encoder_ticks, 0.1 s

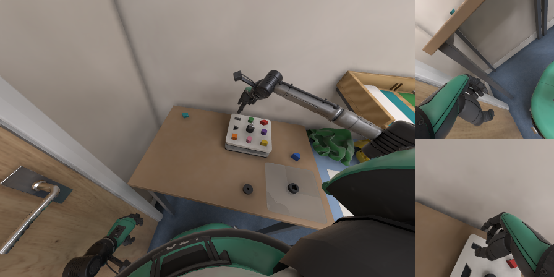R joints 45 62 -46 101 41 -63 72, 568 -328 937, 14 22 -96, 86 -51 0, 29, tips 15 18 127, 22 79 129, 5 45 109, -10 40 66, -21 39 60. L joints -36 32 -7 108 34 -27 -20, 245 238 644, 0 1 -100, -88 47 1, 40, tips 15 -19 125, 21 -74 125, 4 -74 125, -12 -75 122, -27 -77 109. Torso joints 302. Base. Camera 105 -22 1352, 60 -19 -78, -28 -96 2
2556,2759,1522,3199,2514,1328,2873,29,15,18,127,22,79,129,5,45,109,-10,40,66,-21,39,60,1635,2414,1964,3280,2436,1738,1817,40,15,-19,125,21,-74,125,4,-74,125,-12,-75,122,-27,-77,109,302,0,0,2048

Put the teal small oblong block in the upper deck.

2556,2759,1522,3199,2514,1328,2873,71,15,-13,123,16,105,123,6,43,76,-10,40,66,-22,39,59,1635,2414,1964,3280,2436,1738,1817,40,15,-19,124,21,-75,125,4,-75,125,-12,-75,122,-27,-77,109,302,0,0,2048
